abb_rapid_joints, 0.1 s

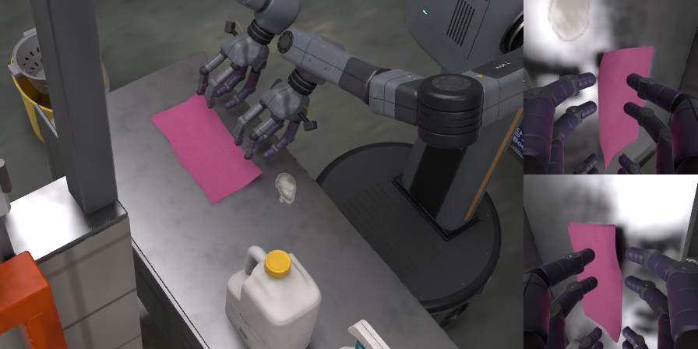R joints 69 87 -85 135 -134 59 63, 519 -270 889, 58 -3 -82, -82 3 -58, 39, tips 22 -29 176, 22 29 176, -22 29 176, -22 -29 176. L joints 106 9 -116 108 -119 69 107, 527 -105 888, 58 -2 -82, 82 -3 58, 39, tips 22 29 176, 22 -29 176, -22 -29 176, -22 29 176. Torso joints 635. Camera 1271 787 2453, -37 -43 -82, -82 57 7
T_ROB_R: MoveAbsJ [68.5,87.4,-85.3,134.5,-134.1,58.9,62.5], vmax, fine, tool0;
T_ROB_R: g_MoveTo 39.2;
T_ROB_R: Set_thumb [21.9,-29.3,175.8];
T_ROB_R: Set_index [22.1,29.1,176.2];
T_ROB_R: Set_middle [-22.1,29.2,175.9];
T_ROB_R: Set_ring [-22.1,-29.1,175.9];
T_ROB_L: MoveAbsJ [105.9,9.2,-116.1,107.7,-119.3,68.9,106.8], vmax, fine, tool0;
T_ROB_L: g_MoveTo 39.5;
T_ROB_L: Set_thumb [22.4,29.3,176.1];
T_ROB_L: Set_index [22.1,-29.3,175.9];
T_ROB_L: Set_middle [-22.1,-29.3,176.1];
T_ROB_L: Set_ring [-22.1,28.8,176.0];
Set_torso [635.1];

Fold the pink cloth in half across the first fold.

T_ROB_R: MoveAbsJ [69.7,88.6,-83.6,135.3,-129.5,59.9,56.8], vmax, fine, tool0;
T_ROB_R: g_MoveTo 44.8;
T_ROB_R: Set_thumb [21.9,-32.2,175.8];
T_ROB_R: Set_index [22.1,32.5,176.2];
T_ROB_R: Set_middle [-22.1,32.6,175.9];
T_ROB_R: Set_ring [-22.1,-32.5,175.9];
T_ROB_L: MoveAbsJ [107.7,11.3,-114.3,109.6,-115.8,70.0,104.4], vmax, fine, tool0;
T_ROB_L: g_MoveTo 46.4;
T_ROB_L: Set_thumb [22.4,33.3,176.1];
T_ROB_L: Set_index [22.1,-32.7,175.9];
T_ROB_L: Set_middle [-22.1,-32.9,176.1];
T_ROB_L: Set_ring [-22.1,33.0,176.0];
